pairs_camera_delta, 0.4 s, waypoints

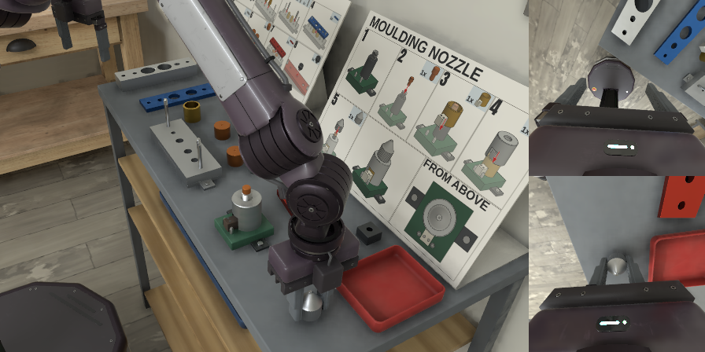R 63 181 731, -1 80 61, 89 -27 36, 33. L -401 -285 1167, -1 80 60, 85 33 -42, 110. Base. Camera 611, 1 -80 -60

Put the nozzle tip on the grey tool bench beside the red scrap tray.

R: position x=-1 y=+2 z=+1 grip=-6 | L: position x=+0 y=+0 z=+0 rotation rx=+0.0 ry=+0.0 rz=+0.0 | base forward=+0 left=+0 turn_left=+0.0
